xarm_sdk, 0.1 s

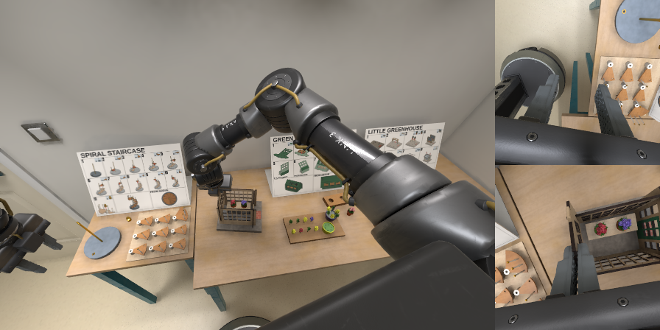R 581 -83 210, 35 -15 -92, -40 -92 0, 4. L 460 382 295, 0 0 -100, 92 -38 0, 44. Base. Head -20 46. Camera 125 -28 800, 66 -24 -71, -35 -94 0
right.set_servo_cartesian([581.3, -82.9, 210.1, -179.9, -22.4, -23.6])
right.set_gripper_position(29)
left.set_servo_cartesian([459.9, 382.0, 294.9, 179.9, 0.1, 67.7])
left.set_gripper_position(343)
base.move(0.0, 0.0, 0.0)
head.move(-20.3, 45.6)

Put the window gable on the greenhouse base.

right.set_servo_cartesian([581.2, -83.7, 178.9, -179.9, -22.5, -23.6])
right.set_gripper_position(0)
left.set_servo_cartesian([460.5, 382.1, 294.6, 180.0, 0.1, 67.7])
base.move(0.2, 0.0, 0.0)
